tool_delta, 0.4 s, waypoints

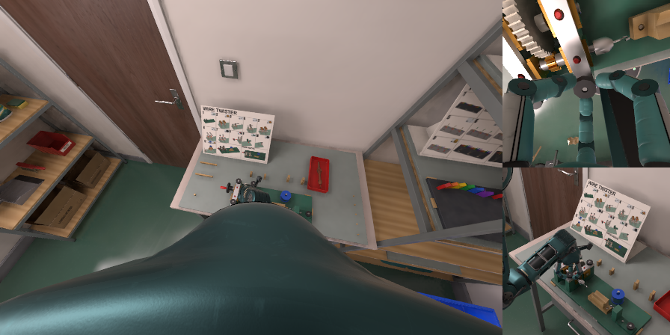R -9 793 250, 0 100 0, 51 0 -86, 28, tips 0 -23 150, 19 11 151, -19 11 151. Base. Camera 919, 0 87 50, 100 0 0

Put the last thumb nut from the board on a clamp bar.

R501499500500500409497t500502500i500500500m503498499 B500500500
